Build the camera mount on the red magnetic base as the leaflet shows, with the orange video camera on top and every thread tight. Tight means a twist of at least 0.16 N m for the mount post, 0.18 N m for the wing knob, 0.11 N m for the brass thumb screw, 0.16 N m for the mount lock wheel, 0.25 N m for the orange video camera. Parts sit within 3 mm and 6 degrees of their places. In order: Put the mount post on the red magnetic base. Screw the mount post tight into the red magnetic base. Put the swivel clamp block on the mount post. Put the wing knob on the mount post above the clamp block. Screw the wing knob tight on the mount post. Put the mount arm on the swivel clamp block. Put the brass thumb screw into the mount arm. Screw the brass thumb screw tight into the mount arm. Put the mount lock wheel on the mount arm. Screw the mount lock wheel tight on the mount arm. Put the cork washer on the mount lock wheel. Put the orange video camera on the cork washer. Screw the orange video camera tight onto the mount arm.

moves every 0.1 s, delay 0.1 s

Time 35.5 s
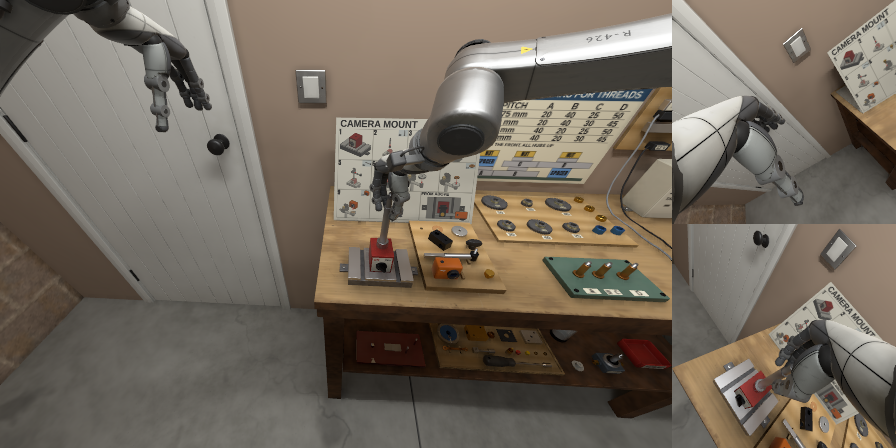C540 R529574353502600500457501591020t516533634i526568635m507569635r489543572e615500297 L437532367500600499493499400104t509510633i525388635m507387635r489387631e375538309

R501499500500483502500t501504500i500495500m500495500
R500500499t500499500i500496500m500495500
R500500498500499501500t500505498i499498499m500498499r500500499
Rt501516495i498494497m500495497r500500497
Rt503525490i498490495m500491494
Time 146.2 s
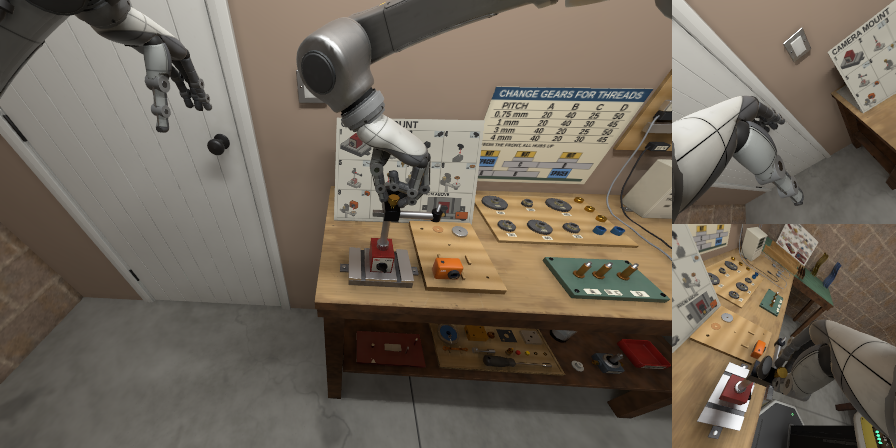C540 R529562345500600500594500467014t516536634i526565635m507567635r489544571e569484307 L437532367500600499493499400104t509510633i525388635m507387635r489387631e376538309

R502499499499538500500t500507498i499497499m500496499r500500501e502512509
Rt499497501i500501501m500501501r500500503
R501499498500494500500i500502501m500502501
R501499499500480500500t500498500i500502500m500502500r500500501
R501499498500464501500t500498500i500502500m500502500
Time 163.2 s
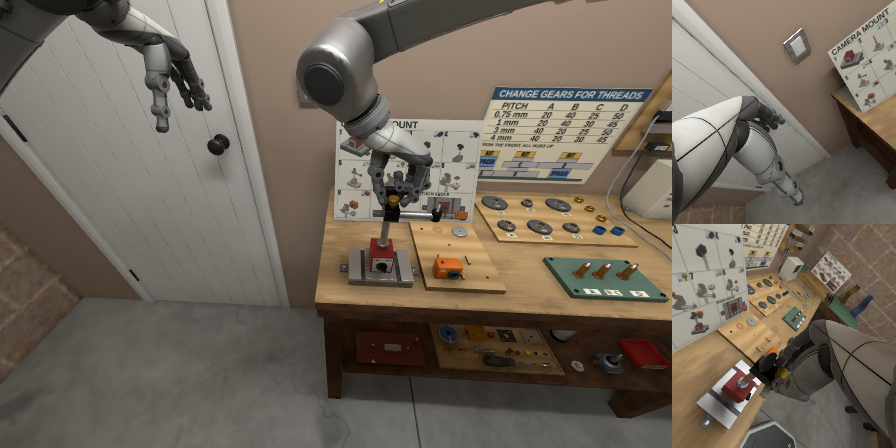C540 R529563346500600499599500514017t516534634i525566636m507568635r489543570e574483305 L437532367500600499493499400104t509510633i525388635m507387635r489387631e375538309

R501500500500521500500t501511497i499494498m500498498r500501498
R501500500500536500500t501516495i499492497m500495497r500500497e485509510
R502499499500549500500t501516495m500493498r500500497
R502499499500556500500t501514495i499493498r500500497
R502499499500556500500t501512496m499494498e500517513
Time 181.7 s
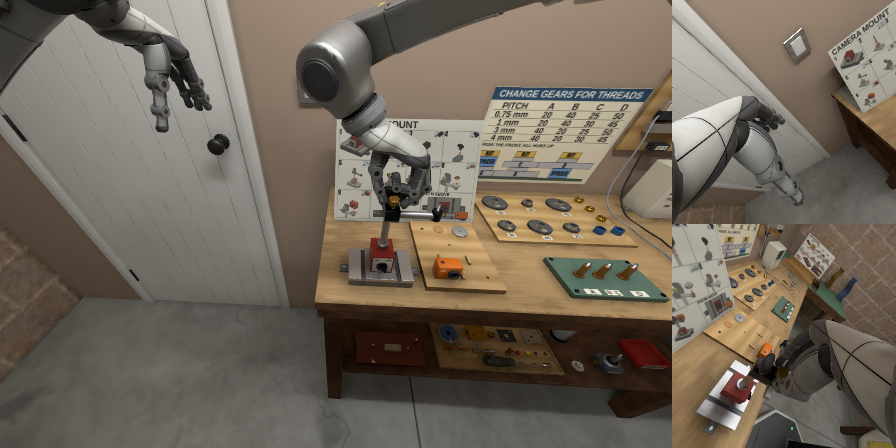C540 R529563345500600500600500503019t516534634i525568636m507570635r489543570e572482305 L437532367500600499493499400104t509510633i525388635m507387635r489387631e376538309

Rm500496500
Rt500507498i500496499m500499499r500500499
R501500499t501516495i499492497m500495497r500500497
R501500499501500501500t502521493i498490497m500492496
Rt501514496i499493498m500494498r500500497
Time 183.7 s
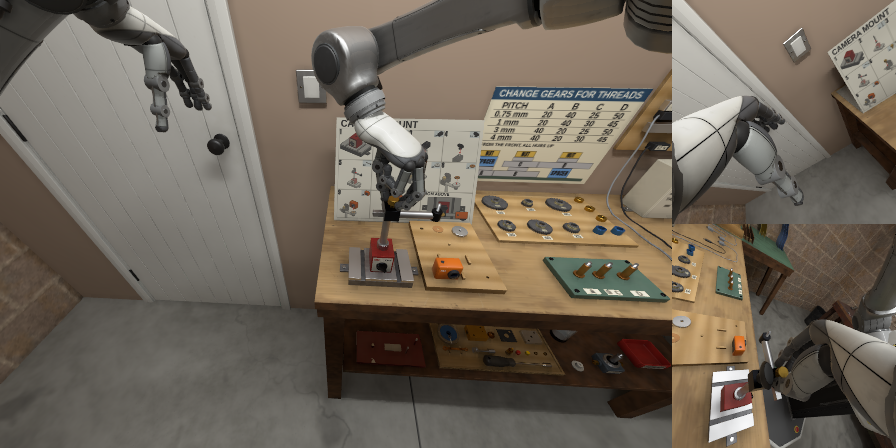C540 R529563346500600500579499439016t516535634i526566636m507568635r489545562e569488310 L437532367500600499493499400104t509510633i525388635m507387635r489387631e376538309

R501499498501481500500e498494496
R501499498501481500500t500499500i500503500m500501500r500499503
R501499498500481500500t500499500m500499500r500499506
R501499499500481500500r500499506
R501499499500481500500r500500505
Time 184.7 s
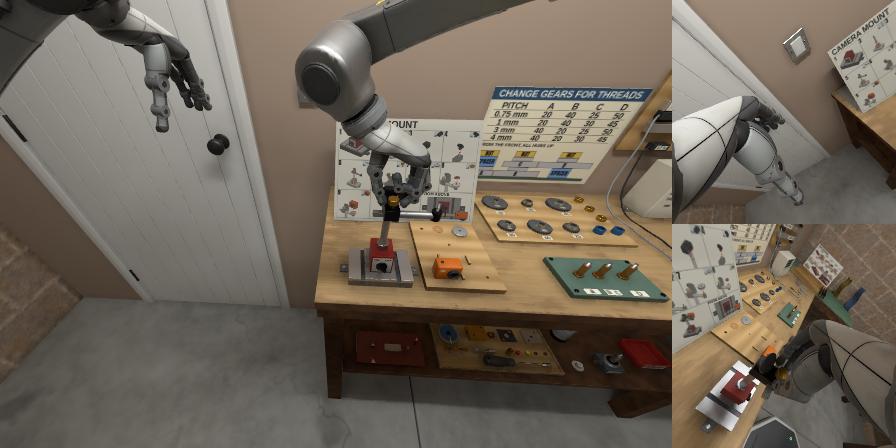C540 R529563346501600500600499506022t515532634i526570636m507570635r489543571e571482305 L437532367500600499493499400104t509510633i525388635m507387635r489387631e376538309

R501499499501497501500t501504501i500495500
R501499499500509500500t501504500m500496500
R501500499500521500500t501506498i500496499m500497499r500500499
R501500499500536500500t501509497i499495498m500495498r500500497e486510511
R501500500500549500500t501508498i499495499
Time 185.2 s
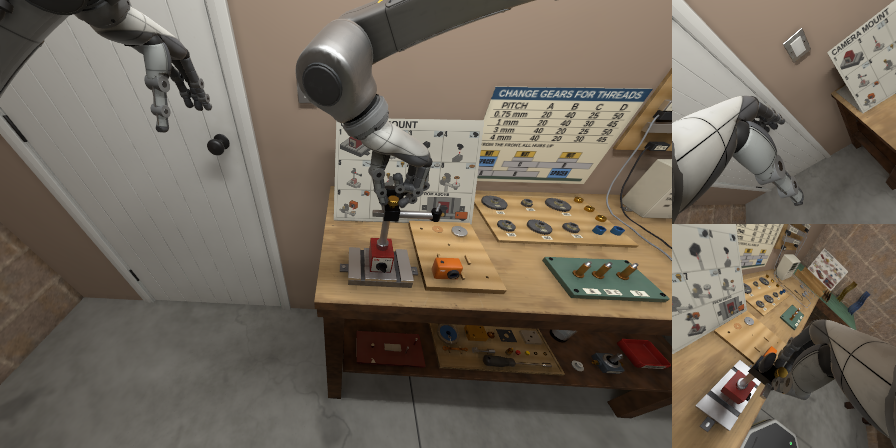C540 R529563346500600500600500502014t516535634i526565636m507567636r489543571e571482305 L437532367500600499493499400104t509510633i525388635m507387635r489387631e375538309

R501500500500556500500t500508498r500500497
R502500499500556500500t500507498r500500498e501517513
R502500499500538501500t500502499i500498499m500498499r500500499
R501499499500514501500t500499500i500500499m500501500r500500502
R501499499500493500500i500501500r500500502
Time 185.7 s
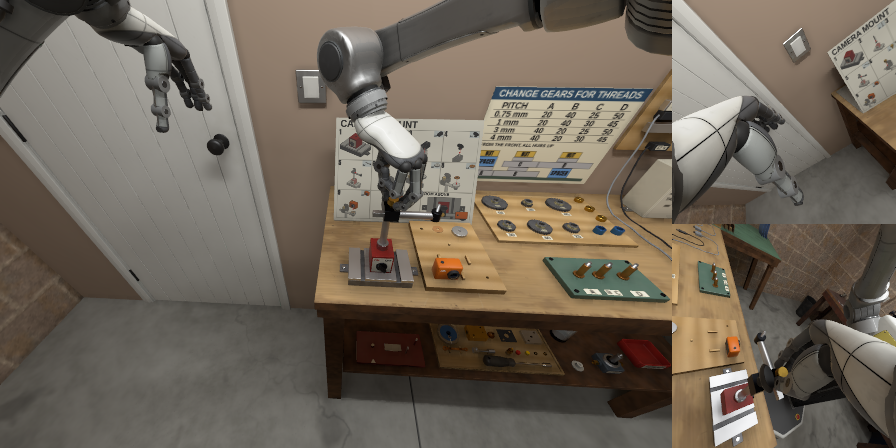C540 R529563345501600500565500424013t516536634i526564636m507567636r489543567e569489310 L437532367500600499493499400104t509510633i525388635m507387635r489387631e375538309

R501500499500480500500t500499500i500501500m500501500
R500500499500477500500t500498500i500502500m500501500
R501499499500479500500t500497500i500503500m500502500
R501499498500480500500m500503500
R501499498500481500500t500499500e497495496
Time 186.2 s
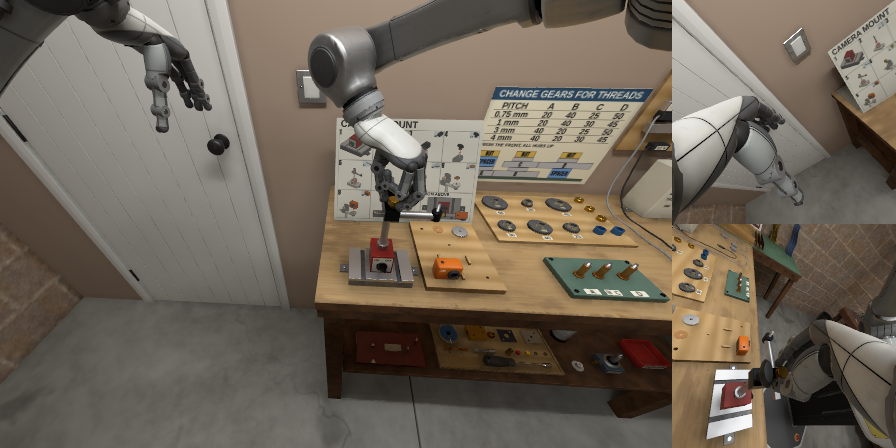C540 R529563345500600500584500445018t516533634i526567635m507569636r489543569e569487309 L437532367500600499493499400104t509510633i525388635m507387635r489387631e376538309

R501499498500481500500t500499500i500502500m500501500r500500501
R501499499500480500500r500500502
R501499499500469500500
R501499498500456500500t500501500i500498500m500498499e512489489
R501499498501465500500t501504501i500495500m500494500
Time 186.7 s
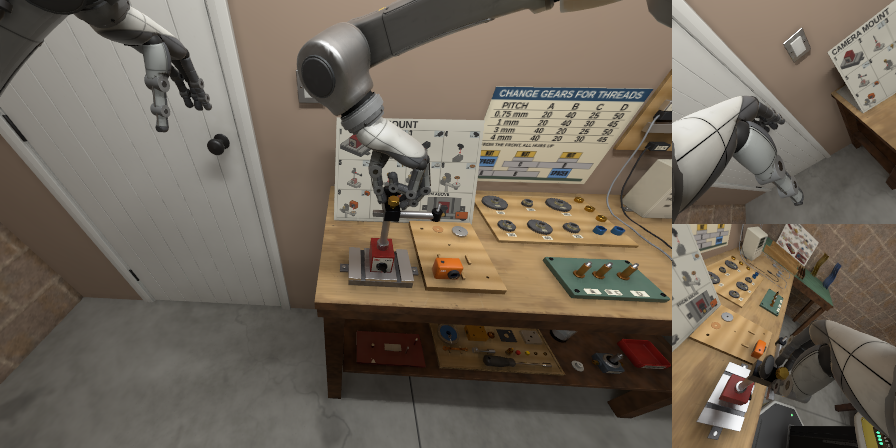C540 R529563346500600499599500485022t515532634i526570635m507571636r489543571e570484306 L437532367500600499493499400104t509510633i525388635m507387635r489387631e376538309

R501498498t501504500
R501499499500507500500t501507498i499496499m499497499
R500500500500521500500t500502500i500499500m499499500
R501500500500536500500t500501500m500499499
R502499499500549501500t500504499i500498500m500496499e488514514
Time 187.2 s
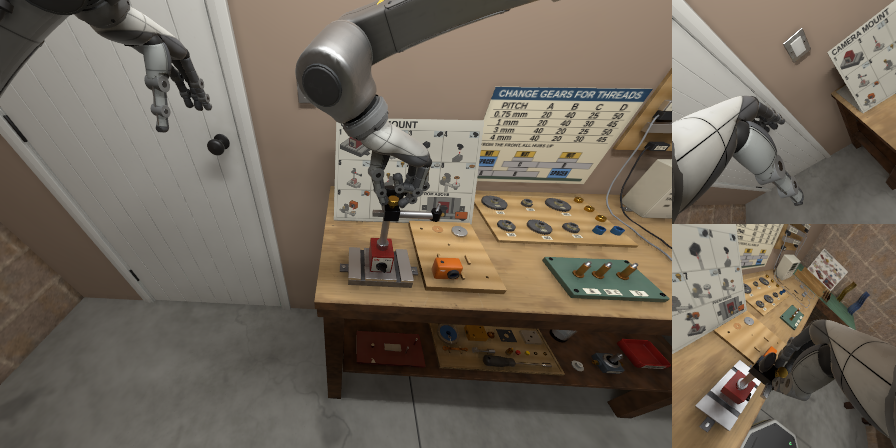C540 R529563346500600500600500502014t516535634i526565635m507567635r489543571e571483305 L437532367500600499493499400104t509510633i525388635m507387635r489387631e375538309

R502500499500556501500t501509497i499495498m500493497r500500497
R501499499500556500500t501509497
R501499499500538500500t500503499i500499499m500498499r500500499
R501499499t500498501i500501501m500501501r500500502
R501499498500494500500i500501501m500501500e496500500
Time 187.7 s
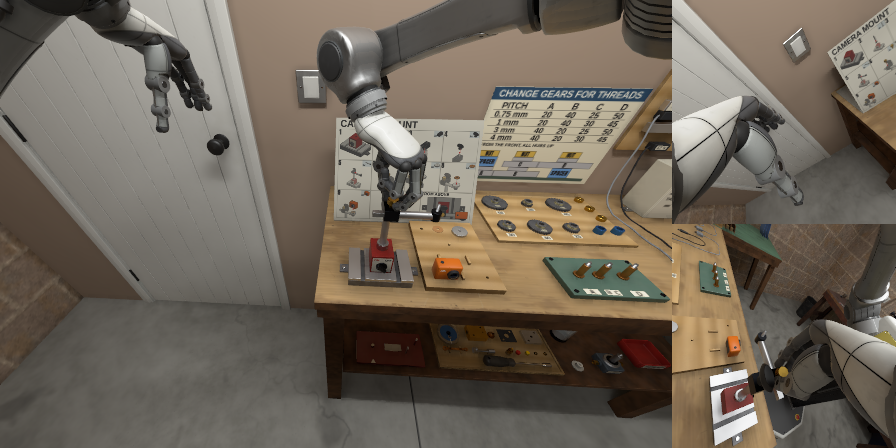C540 R528563345500600500566500424013t516537634i526565635m507567636r489543569e570489311 L437532367500600499493499400104t509510633i525388635m507387635r489387631e375538309

R501500499500481500500t500498500i500502500m500501500
R501500499500477500500t500498500m500502500
R501499499500478500500t500497500i500503500m500503500
R501499498500480500500t499496500i500503500m500503500
R501499498500481500500t500497500i500503500m500501500e497495497
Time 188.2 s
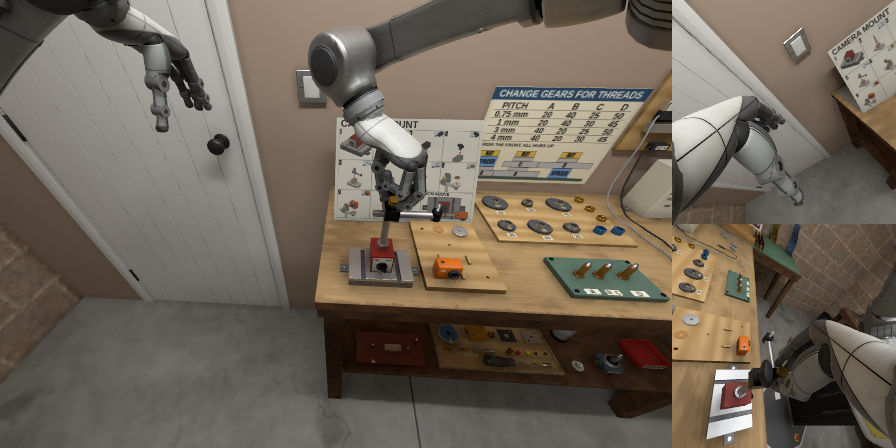C540 R529563345500600500584500445019t516533634i526567635m507570636r489543571e569487309 L437532367500600499493499400104t509510633i525388635m507387635r489387631e376538309

R501499498500481500500t500499500r500500501
R501499498500481500500m500499499
R501499499500469500500
R501499499500455500500t500502500i499499500m500498500e512489489
R501499498501465500500t501505500i500495500m500495500
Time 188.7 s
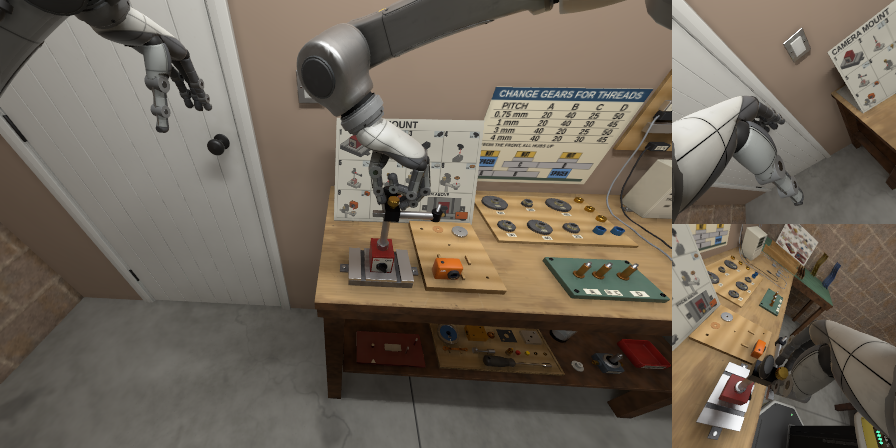C540 R529563345500600499599500485023t515531634i526570635m507570635r489543571e570484307 L437532367500600499493499400104t509510633i525388635m507387635r489387631e376538309

R501498497i500495500
R501499499500507500500t501507498i500497499m500497499r500500499
R501500500500521500500t501514495i499495498m500495497r500500497
R501500500500536500500t501516495i499494498m499494497
R502499499500549500500t501516495i499494498m499492497r500500497e488515513
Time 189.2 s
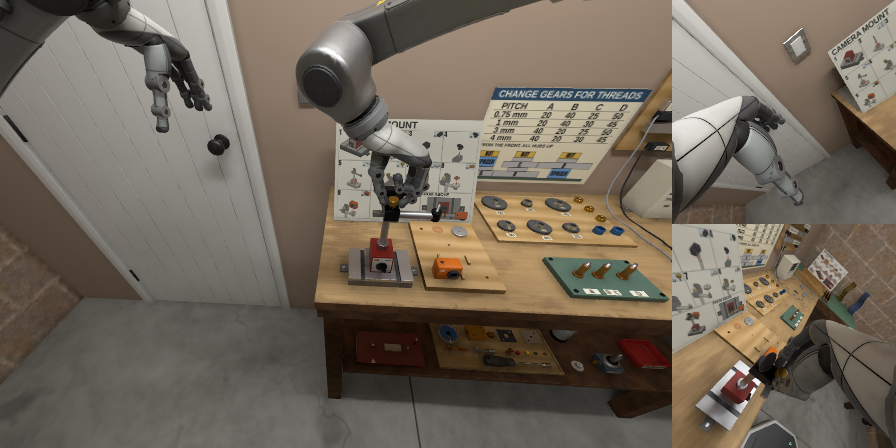C540 R529563346500600500600500502013t516536634i526565635m507566635r489543570e571483305 L437532367500600499493499400104t509510633i525388635m507387635r489387631e375538309

R502499499500556501500t501519493i498492497m499490496r500500497
R502499499500557501500t501516495i498493498m500492497e501516513
R503499499500539500500t500506498i500497499m500497498r500500501
Rt500499500i501500500m500501500
R501499498500493500500i501501500
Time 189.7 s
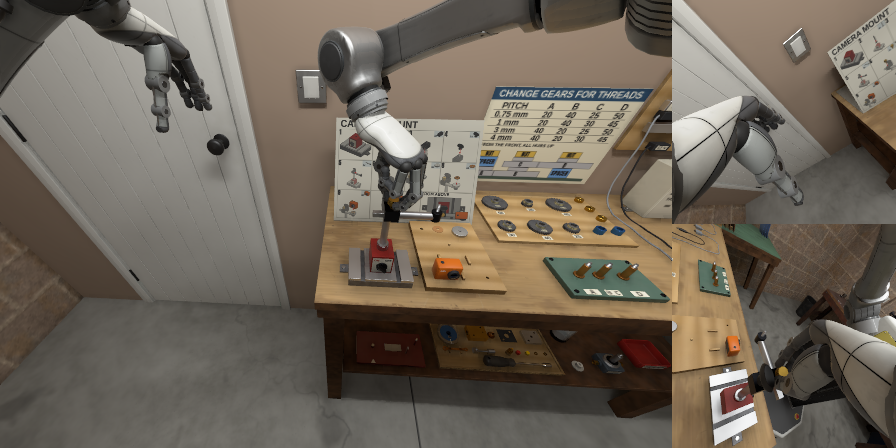C540 R529563345500600500565500424012t516537634i525565635m506566635r489543567e570489310 L437532367500600499493499400104t509510633i525388635m507387635r489387631e375538309

R501499499500479500500t500499500i500502500m500501500
R501500499500464500500m500502500
R501500498500451500500t500499500i500502500m500502500e498489491
R500499498500445500500
R500498497500445500500t500498501i500501501r500500503e512486486
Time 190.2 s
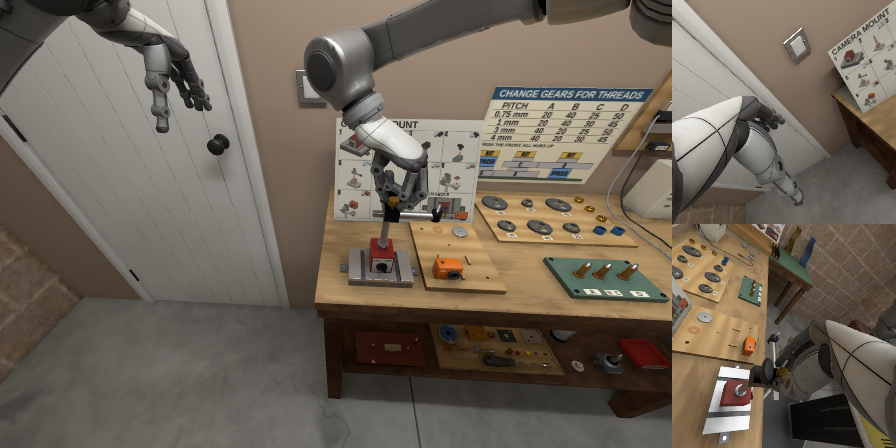C540 R529563345500600500593500463017t516535634i526567635m506569635r489544568e569486308 L437532367500600499493499400104t509510633i525388635m507387635r489387631e375538309

R501498498501462500500i499497501m500496501
Rt500499500
Rt500503500i500499500m501500500
R500499499500500500500t501511498i500497499m500498499r500500499
Rt501513497i499495498m500497498r500500497
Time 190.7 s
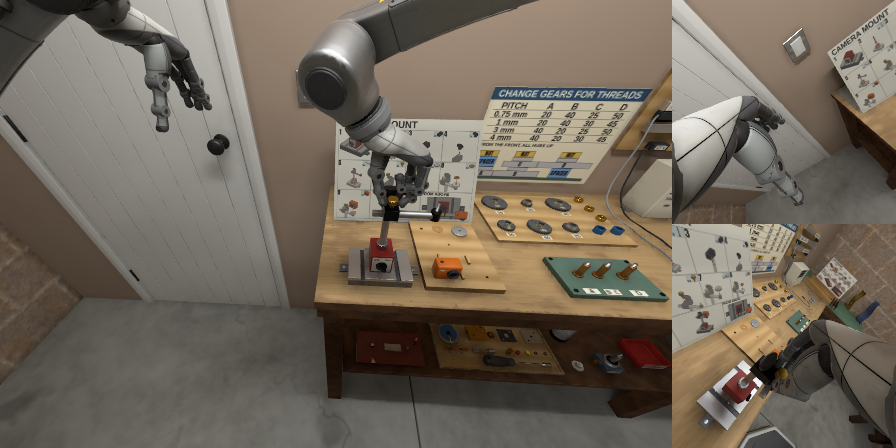C540 R529563346500600500599500516016t516533634i525565636m507566636r489544571e573482304 L437532367500600499493499400104t509510633i525388635m507387635r489387631e375538309

Rt501509498i499496499
Rt500507498r500500497
R502499499t500506499m500497499r500500497
R502499499500504500500t500505499i500499500m500498500r500500497
R502499499500515500500t500505499r500501498
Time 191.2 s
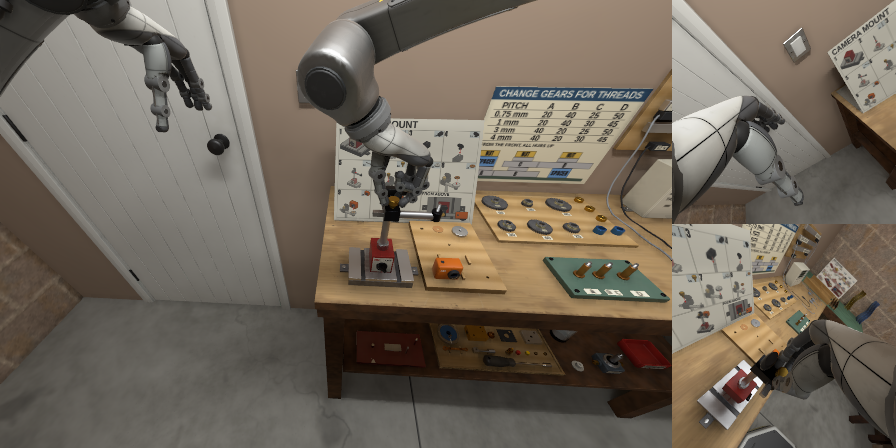C540 R529563346500600500599500516013t516536635i525564635m507567635r489544566e573481304 L437532367500600499493499400104t509510633i525388635m507387635r489387631e376538309

R501500499500528500500t500505498
R501500499500543500500t500504499m500499499r500501500e486513513
R502500499500553500500t500503499i500499499r500500501
R502500499500557500500t500502499r500500502
R502500499500548501500t500501500i500499500m500499500r500500501e503515511
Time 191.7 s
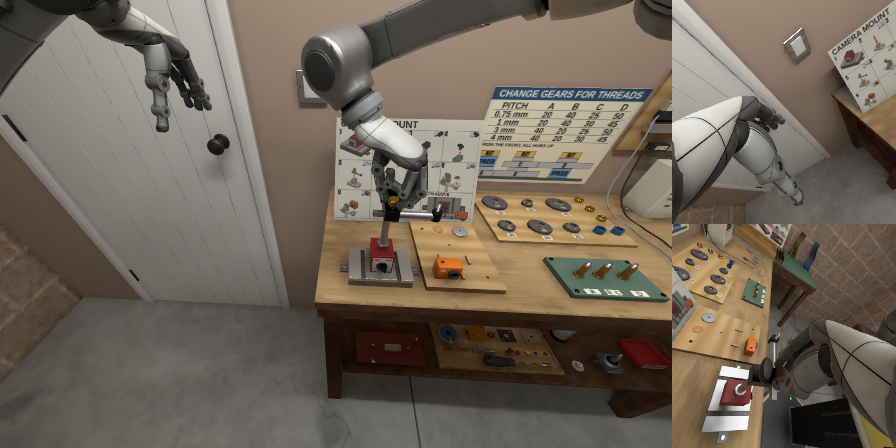C540 R529563345501600500585500448014t516536634i526565635m507567635r489545565e569486308 L437532367500600499493499400104t509510633i525388635m507387635r489387631e376538309

R502500499500526501500i500500501r500500499
R501499499500503501500t500499500m500500501
R501500499500486500500i500501500m500501500
R501500499500477500500t500499500m500502500
R501499499500477500500t500499500i500501500
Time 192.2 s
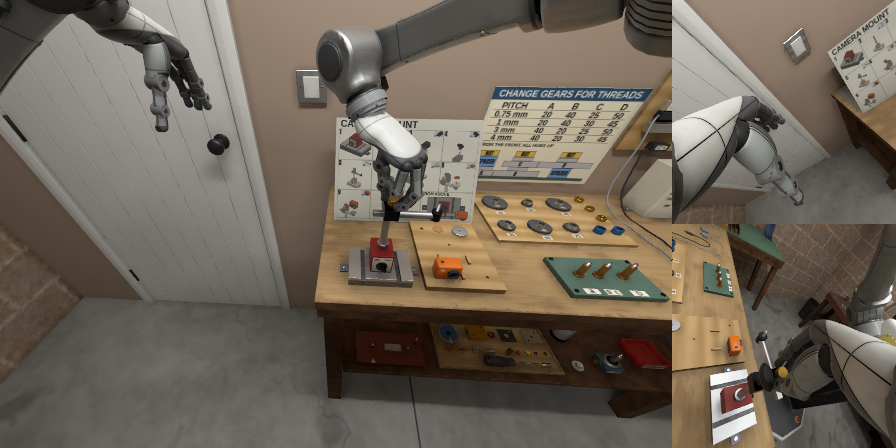C540 R529563345500600500573500432016t516534634i526566636m507568636r489544565e570489310 L437532367500600499493499400104t509510633i525388635m507387635r489387631e375538309

R501499499500480500500t499496500i500504500m500504500
R501499498500481500500m500502500r500500502
R500499498500481500500t500498500r500499504e497494496
R500499499500481500500r500499505
R501499498500475500500
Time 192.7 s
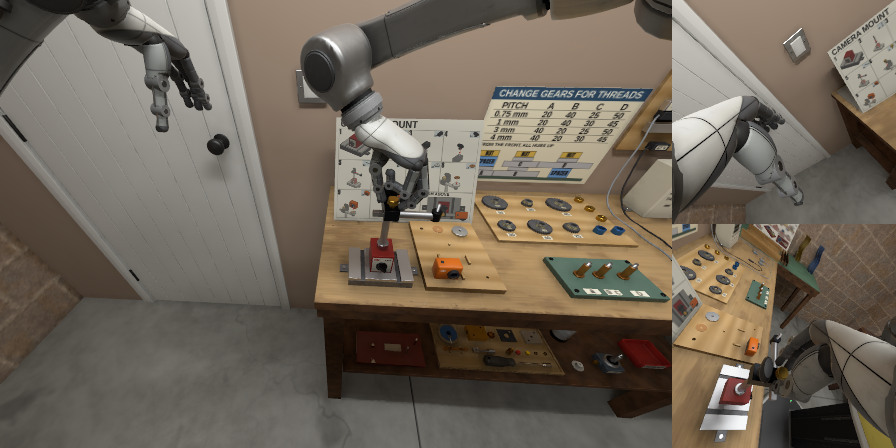C540 R529563345500600500593500464023t515531635i526570636m507571636r489544568e569486308 L437532367500600499493499400104t509510633i525388635m507387635r489387631e375538309

R501499498501461500500r500500502
R501499498501458500500t501504500i500495500m500496500e512490489
R501498498500475500500t500503499i500497499m500498499r500500501
R501498498500497500500t501512497i499493498m500494498r500500499
R501499500500514500500t500502500i500498500m500497500r500500501
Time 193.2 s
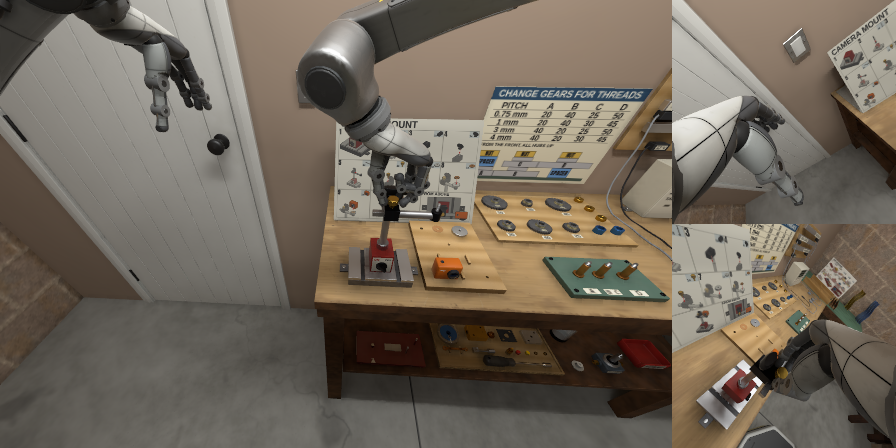C540 R529563346500600500599500516017t516534634i526566635m507568635r489543571e573482304 L437532367500600499493499400104t509510633i525388635m507387635r489387631e375538309

R501500500500529500500t500506498i499496499m500497499r500500499
R501500500500544500500t501516495i499492498m500494497r500501497
R502501499500553500500t502523492i498489496m499489495r500500497e490516515
R502500499500556500500t501519493i498492497m499490496r500500497
R502500498500549500500t501511496i499496498m500494497r500500499
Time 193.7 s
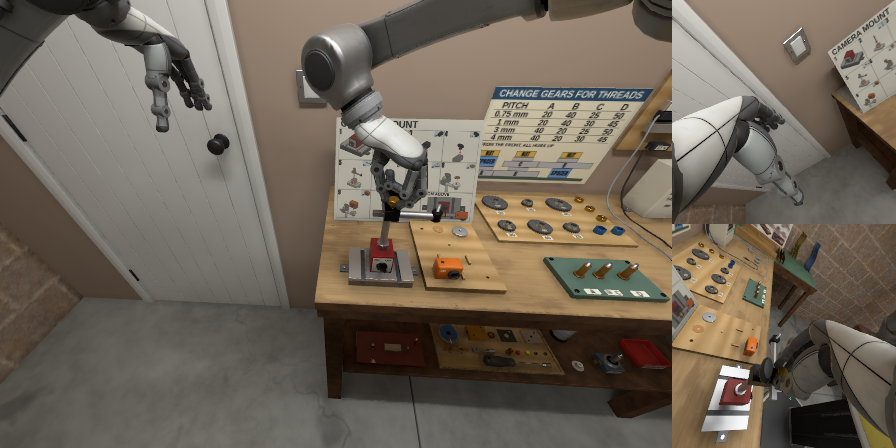C540 R529563345500600500586500448011t516538633i526563635m507567635r489544568e569486308 L437532367500600499493499400104t509510633i525388635m507387635r489387631e376538309

R502500498500527500500t500501500i499500500m500499500r500500501
R501499498500504501500t500499500i500502501m501500500
R500499498500499500500t500499500i500502501m500501500
Rt500499500i500501500
Rt500499500i500501500m500501500
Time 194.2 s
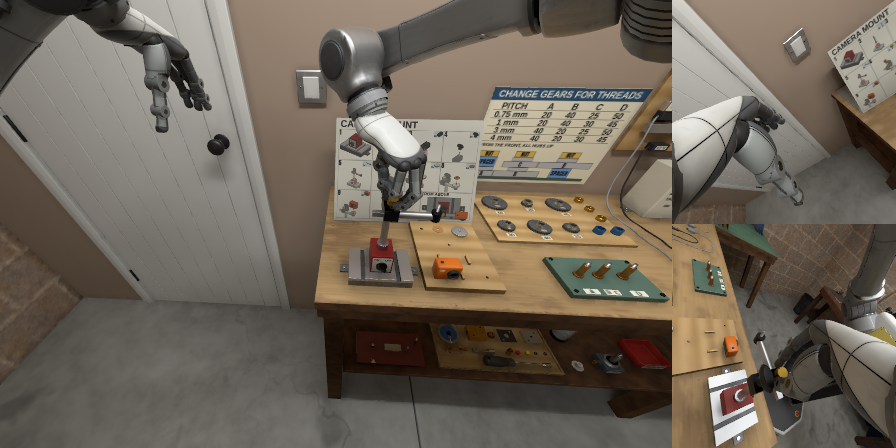C540 R528563346501600500565500424015t516536634i526565636m507568635r489544569e570490311 L437532367500600499493500400104t509510633i525388635m507387635r489387631e375538309

Rt500498500i500502499m500502500
Rt500497500
Rm500501500
R502499499t499497500m500499500
R502500498500497501500m500499500
R502500498500488501500
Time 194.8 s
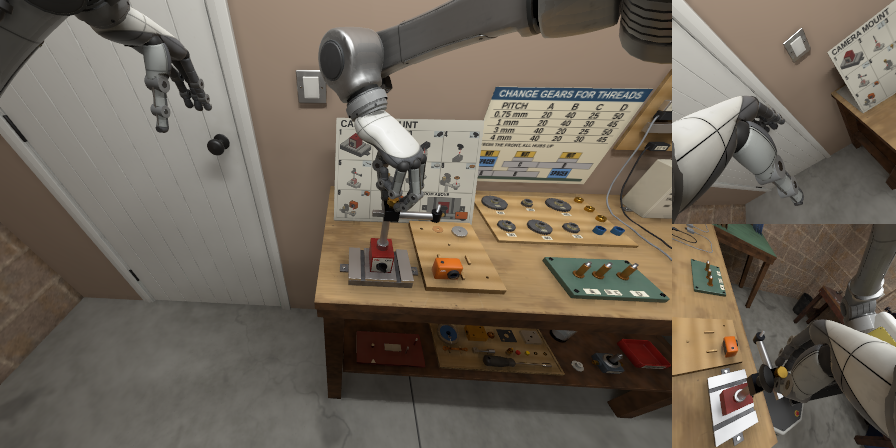C540 R529563345501600500565499424018t516534633i526567635m507570635r489544569e570490311 L437532367500600499493499400104t509510633i525388635m507387635r489387631e375538309

R501499499500477500500
R500499499500462500500e494491494
R500499498500451500500t500500501i500502501m500501500r500500502
R501498497501445500500t500499501
R501498497501448500500i500500501m500499501r500500502e513487487
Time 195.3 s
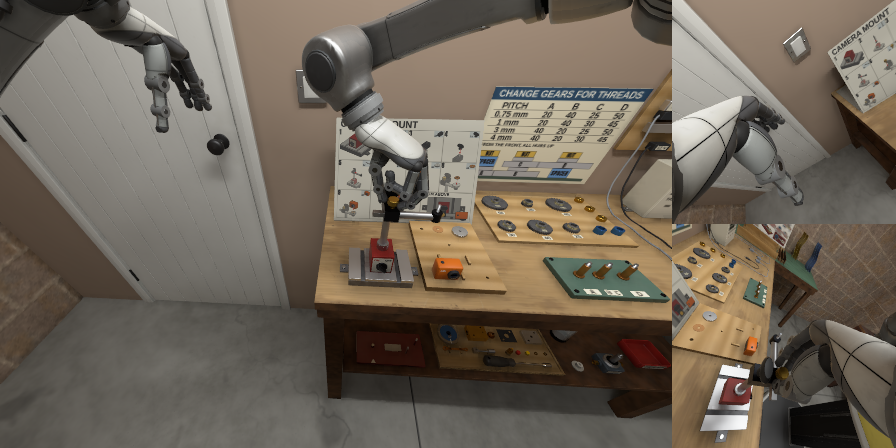C540 R529563345500600499595500468020t516532634i526568635m507569635r489544569e570486308 L437532367500600499493499400104t509510633i525388635m507387635r489387631e376538309

R501498498501467500500t500503500i500496500m500495500
R501499499t501505500i500494500
R501500500500499500500i500494500m500494500
Rt500499500i499494500m500495500
Rt500505499i499497499m499498499
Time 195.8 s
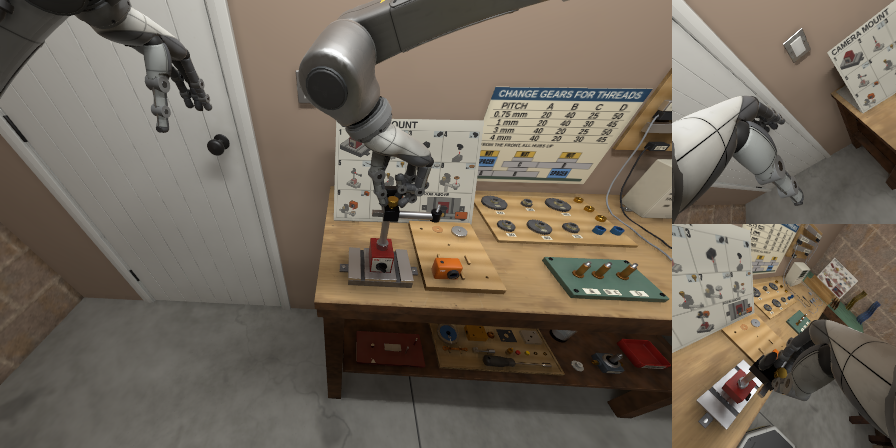C540 R529563345500600500599500517014t516534635i526564636m507565636r489544571e574482304 L437532367500600499493499400104t509510633i525388635m507387635r489387631e375538309

Rt502518494i498493497m499493496r500500498
R500500499500501500500t503530489i498488495m499489494r500500497
R500499499500507500500t502524491i498490496m500491495r500500497
R501499499500513500500t502521493r500500497
R502499499500515500500t502523491i497489495m499489494r500500497
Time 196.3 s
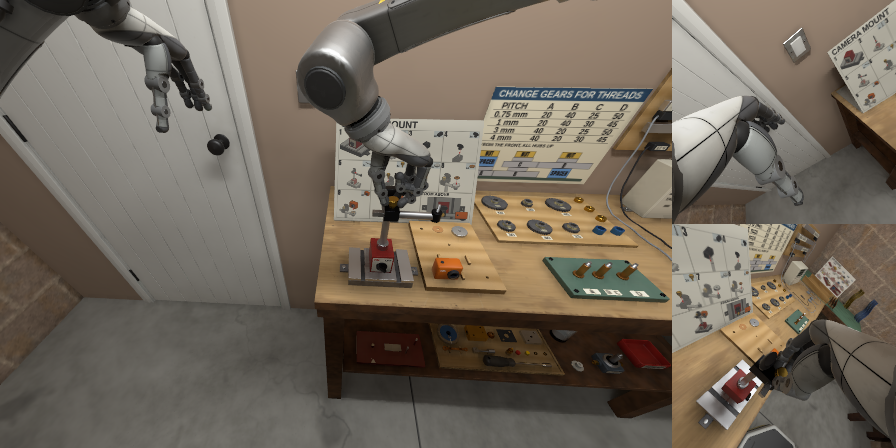C540 R529563345500600500599500512011t516536634i526562635m507564635r489544568e573483305 L437532367500600499493499400104t509510633i525388635m507387635r489387631e375538309

R502499499500516500500t502526490i497487495m499487494r500500497
R501499499500516500500t503529488i497487495m499486494r500501497
R501498498500515500500t503529488r500501497
R501499498501511500500t502529488m499486493r500501497
R502499498500508500500t502528488m499485493
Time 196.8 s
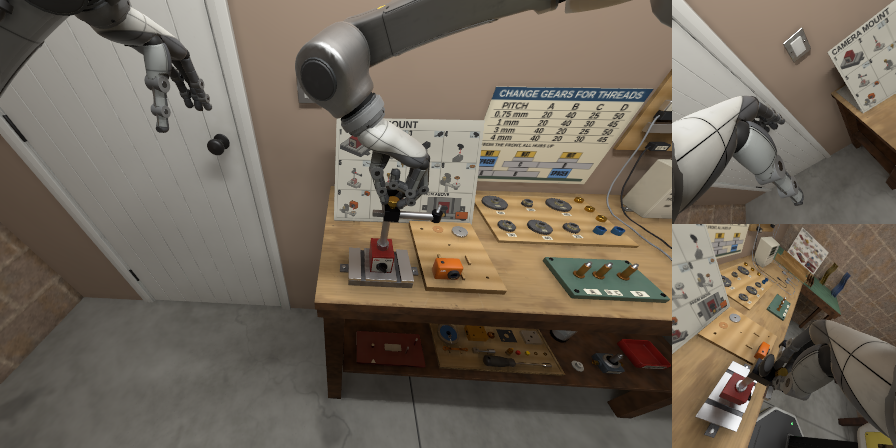C540 R529563345500600500599500484010t516537634i526562635m507565635r489545563e571485307 L437532367500600499493499400104t509510633i525388635m507387635r489387631e375538309

R501499498500500500500t502528488r500501498
Rt502529488m500486493
Rt502528488r500501499
Rt502528488
Rt502528488
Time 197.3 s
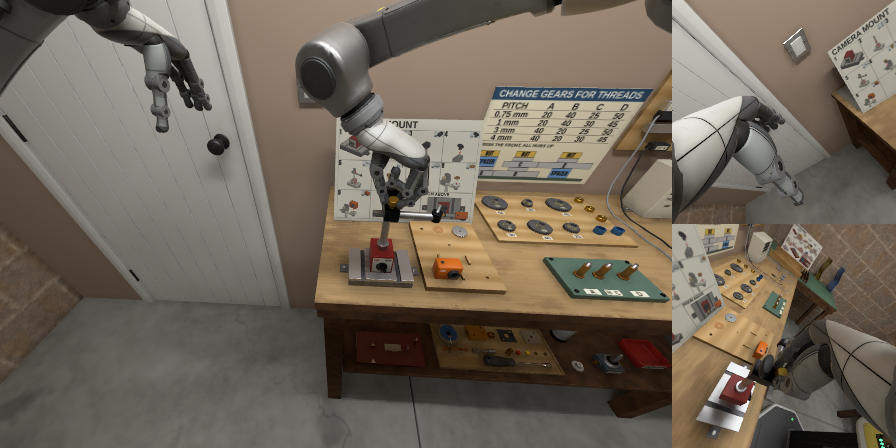C540 R529563345501600500598500481010t516537634i526562635m507564635r489546560e571485307 L437532367500600499493499400104t509510633i525388635m507387635r489387631e375538309

Rt502528488
R501499499500503500500t502528488
R501499499500506500500t501528488e494499500
R502499498500508500500t501528488
R502498498500508500500t501528488e493498499
R502498499500506501500t501528488
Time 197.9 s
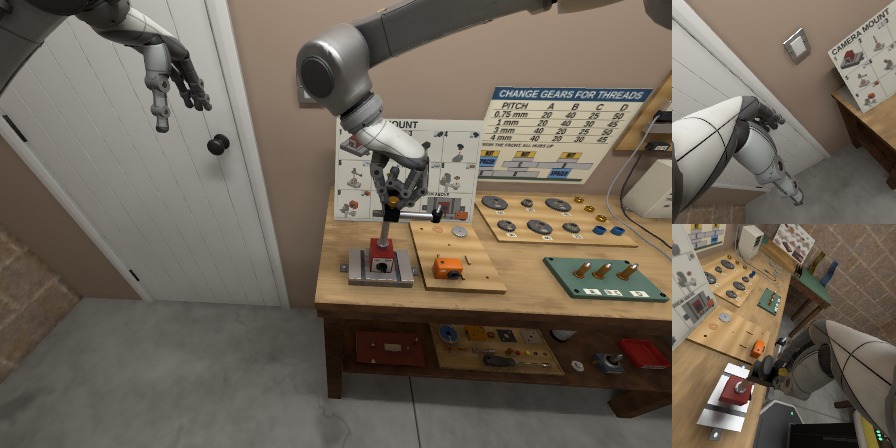C540 R529563345501600500596499473010t516537634i526562635m507564635r489546560e569485307 L437532367500600499493499400104t509510633i525388635m507387635r489387631e376538309

Rt501528488
R502499498500501500500t501528488
Rt501528488
Rt501525490i498489496m499487494
Rt500512496i499495498m500494497
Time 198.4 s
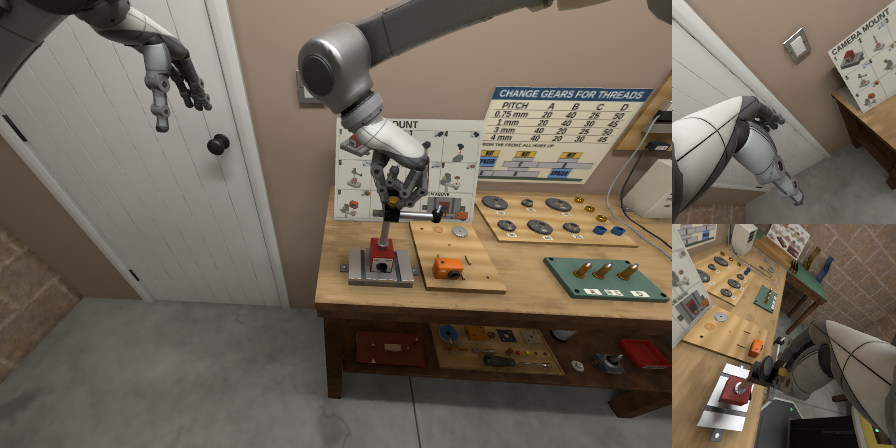C540 R529563345501600500595499470010t516536634i526561635m507565635r489546560e568484307 L437532367500600499493499400104t509510633i525388635m507387635r489387631e376538309

Rt500499500i499500500m500499500
R501496499i499501500m500501500
R501493499i500501500
R500489498t500501500i500501500m500501500
R500485498t500499500i500502500m500502500
R501484499t499496500i500506500m500504500r500499502
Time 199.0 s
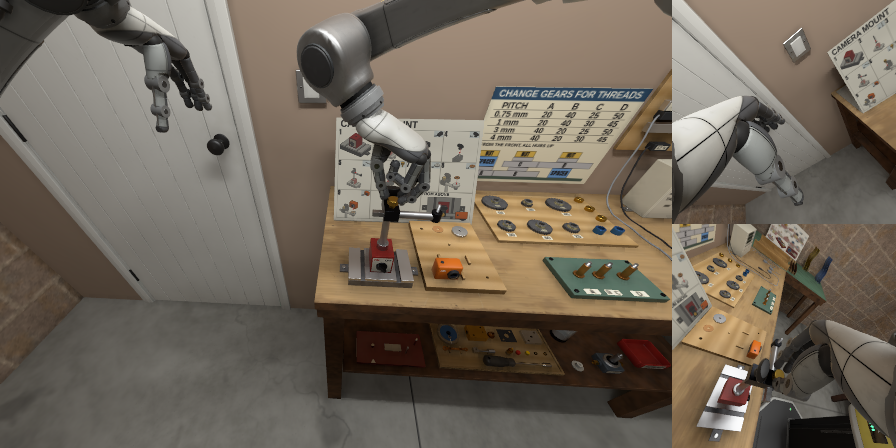C540 R529560345501600500595499470014t516535634i526563635m507566635r489546560e568483306 L437532367500600499493499400104t509510633i525388635m507387635r489387631e375538309

R502485499i500506500r500498505e497495496
R501490499t500498500r500499506
Rr500499506
Rr500499506
hold
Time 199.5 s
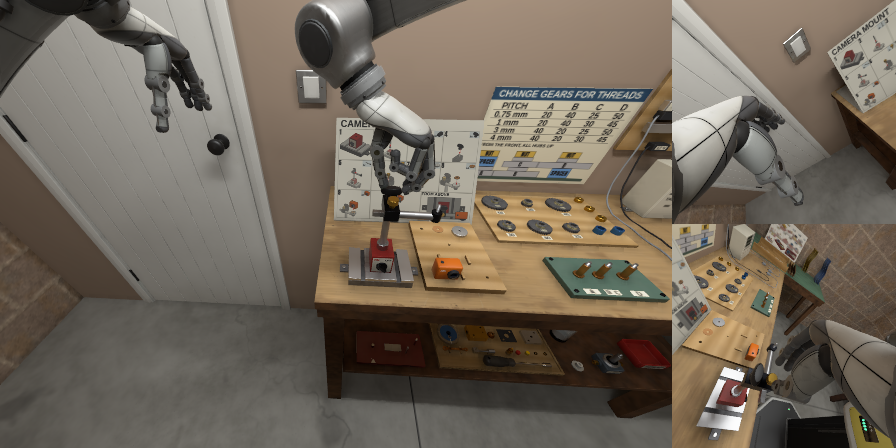C540 R529555345500600500595499470023t515531634i526570635m507570635r489544568e568481304 L437532367500600499493499400104t509510633i525388635m507387635r489387631e375538309

hold
Rt500498501i500504501m500499499
Rt498488502i498516503m499488490
Rt496474502i498530502m498477471
Rt495467499i492533498m499481460
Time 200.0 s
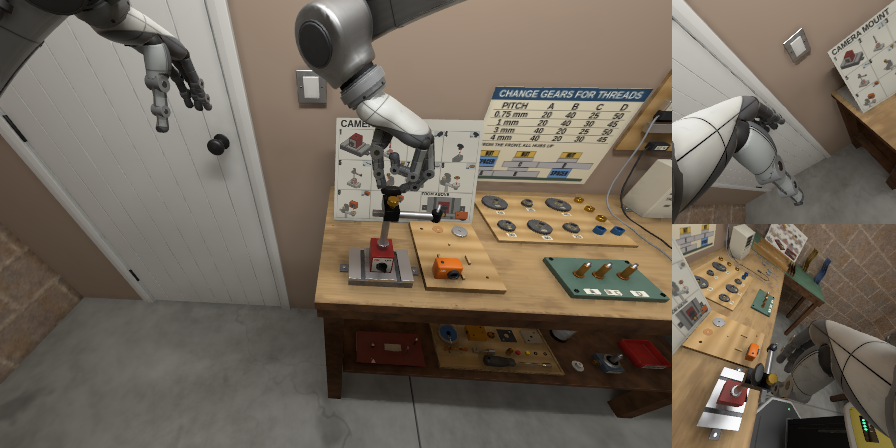C540 R529555345501600500595499470031t514524636i525581638m506561628r489543571e568481304 L437532367500600499493499400104t509510633i525388635m507387635r489387631e375538309

Rt496472497i493525496m500493461
Ri494513497m501499476
Rt499493498
Rm501499496
Rt500502500i499499500
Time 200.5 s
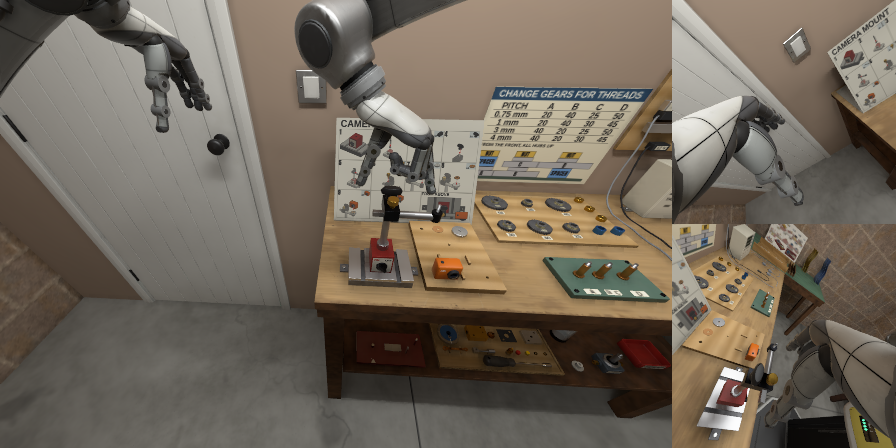C540 R529555345501600500595499470072t509491633i517611635m506547582r489543571e568481304 L437532367500600499493499400104t509510633i525388635m507387635r489387631e375538309

R505501504t501506501i499496501
R509504510500498500500t501508500i499493500
R515509517500496501500t502509500i500493499
R521514522500494500500t501510500i500493499
R528520526500491500500t502510498i500493499
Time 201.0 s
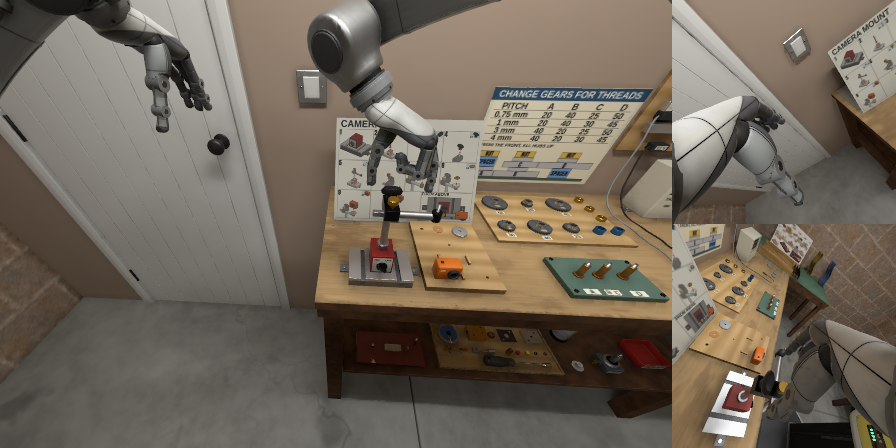C540 R533558351500600499596500473056t510501634i516600635m507547580r489543571e570483306 L437532367500600499493499400104t509510633i525388635m507387635r489387631e376538309

R534525529501487500500t502511494i500491496
R538528529501484500500t502510491i500490492e520514507
R540531527501483500500i500490490e522514505
R541532524501482500500t501504495i500496495e525515504
R541533522501481500500t500503498i500499499
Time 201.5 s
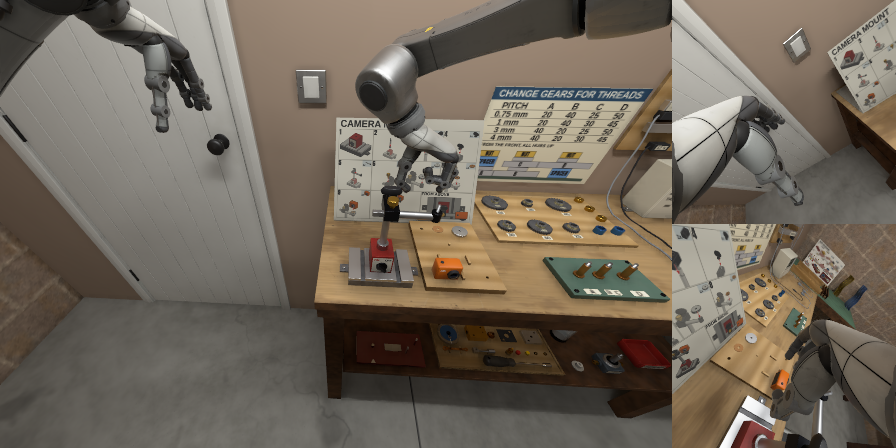C540 R552572366500600499600500499034t514516625i516584626m507547580r489543571e580490309 L437532367500600499493499400104t509510633i525388635m507387635r489387631e375538309

R541534520501480500500t500507501i501494500m500500498r500500499
R542535518501481500500t500499501i500498498m499500500r500500501
R543536516501483500500t500500499i500500499m500500501r500500501
R542536515501485500500t500507499i501494498m500500499r500500499
R539534514502487500500t500500498i500500499m501500500r499500500
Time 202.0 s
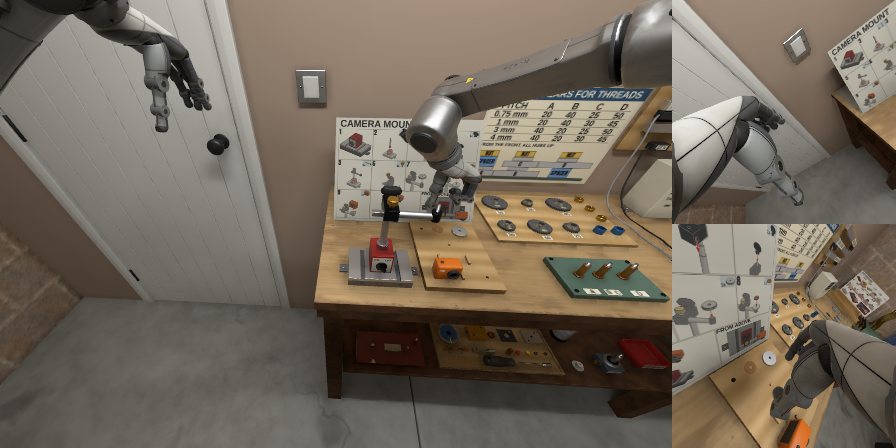C540 R574591377500600498595500532030t514519624i516582625m507547580r489543571e595499309 L437532367500600499493499400104t509510633i525388635m507387635r489387631e375538309

R535531511502490500500t499502500i500498499r500500499e518518501
R529526507501494500500t499496499i499504500m500500501r500500501e513516502
R524522505e509515503
R518517503
R512512502
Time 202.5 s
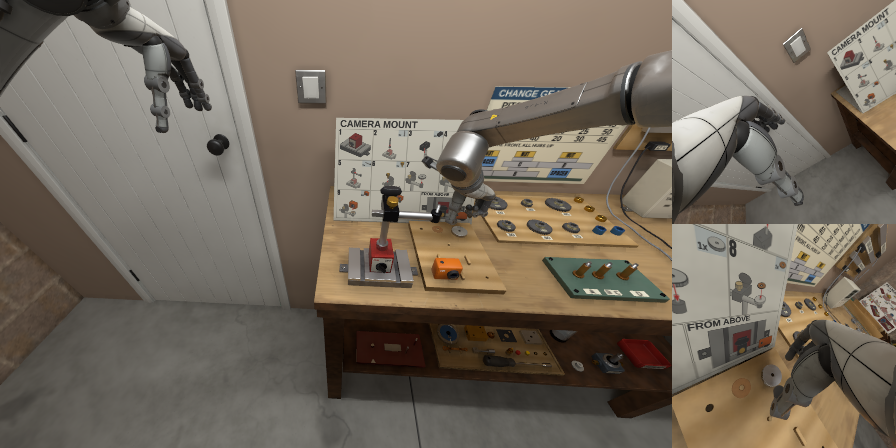C540 R589607382500600499590500544029t514519623i516582624m507547580r489543571e605508309 L437532367500600499493499400104t509510633i525388635m507387635r489387631e375538309

R507506500
R503502499
hold
hold
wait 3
R499499499
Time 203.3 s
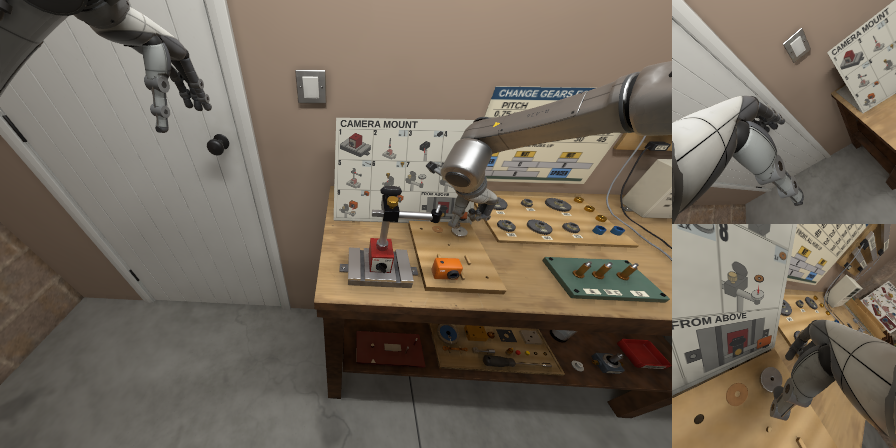C540 R592609383500600499590500544029t514519623i516582624m507547580r489543571e606510310 L437532367500600499493499400104t509510633i525388635m507387635r489387631e375538309

hold
R499499499
hold
hold
R501502499
R501505499
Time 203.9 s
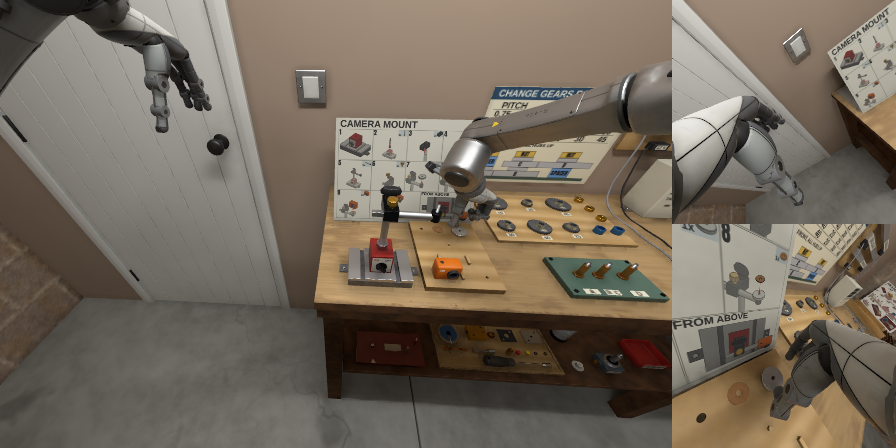C540 R591609383500600500590500544029t514519623i516582624m507547580r489543571e606510310 L437532367500600499493499400104t509510633i525388635m507387635r489387631e375538309

R500509499
R500512499
R500513499
R500512499t500503500i500498500
R501508499t501506500i501495500
